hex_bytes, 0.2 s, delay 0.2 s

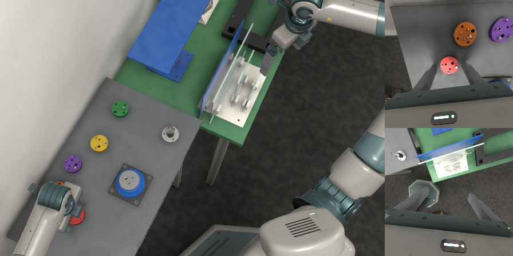R 313 1072 647, 0 100 0, 76 0 66, 128. L -293 1355 233, 0 100 0, 32 0 95, 80. Base. Camera 1373, 5 93 37, 100 -5 0

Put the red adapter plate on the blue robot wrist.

8008008008008008000007FE7FF7D78007FE7E4A46800800800
